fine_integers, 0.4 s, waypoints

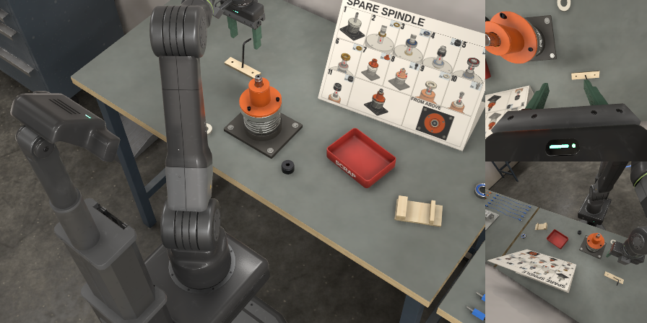R 558 247 203, 1 0 -100, 0 100 0, 70. Base. Camera -405 -671 1349, 43 45 -78, 64 -77 -9
55827,24732,20336,-34,31355,51,6954,0,0,0

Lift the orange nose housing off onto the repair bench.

47765,14432,23468,-31,31404,-12,6954,0,2,2
